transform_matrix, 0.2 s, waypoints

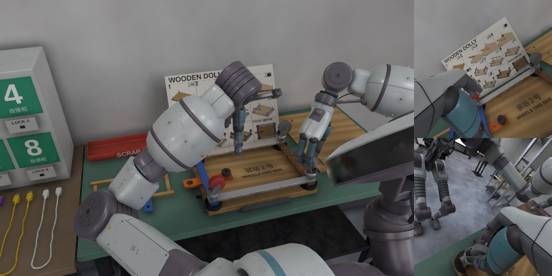R 620 -151 128, 0 1 -100, -52 86 1, 17, tips 23 35 153, 30 73 154, 6 73 154. L 688 86 213, 0 0 -100, -100 0 0, 119, tips 21 14 152, 30 -130 154, 6 -130 154. Base. Camera -89 341 771, 80 -19 -57, -25 -97 -3
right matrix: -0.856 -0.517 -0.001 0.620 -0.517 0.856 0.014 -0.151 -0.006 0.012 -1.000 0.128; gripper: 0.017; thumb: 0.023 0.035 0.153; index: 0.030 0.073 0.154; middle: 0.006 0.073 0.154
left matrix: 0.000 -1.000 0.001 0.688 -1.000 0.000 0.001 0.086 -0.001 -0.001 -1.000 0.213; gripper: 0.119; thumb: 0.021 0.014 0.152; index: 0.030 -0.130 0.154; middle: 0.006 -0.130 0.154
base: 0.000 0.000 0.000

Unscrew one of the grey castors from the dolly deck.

right matrix: -0.747 -0.665 -0.002 0.621 -0.665 0.747 0.000 -0.151 0.001 0.001 -1.000 0.128; gripper: 0.002; thumb: 0.024 0.064 0.143; index: 0.029 0.057 0.148; middle: 0.007 0.063 0.150
left matrix: 0.000 -1.000 0.000 0.688 -1.000 0.000 0.000 0.086 0.000 0.000 -1.000 0.212
